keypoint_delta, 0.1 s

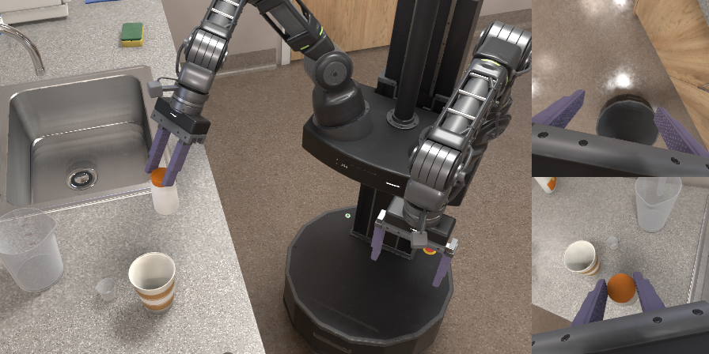R -211 850 832, -38 83 -40, -72 0 69, 42. L 264 913 654, 0 100 0, -87 0 49, 110. Camera 1071, 0 72 70, 100 0 0

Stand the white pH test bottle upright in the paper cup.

R495491457500499502509499484 L500500500
